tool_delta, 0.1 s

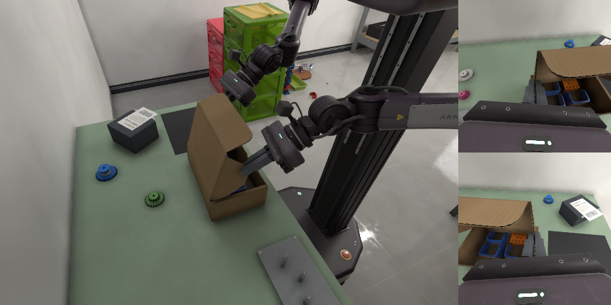R -44 424 613, -71 58 -40, -52 -6 85, 2. L 38 424 392, -79 58 -18, -18 5 98, 2. Base. Camera 1396, 0 69 72, 100 0 0

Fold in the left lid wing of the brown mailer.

R496487500486504517498 L493512500514504483498 B500500500
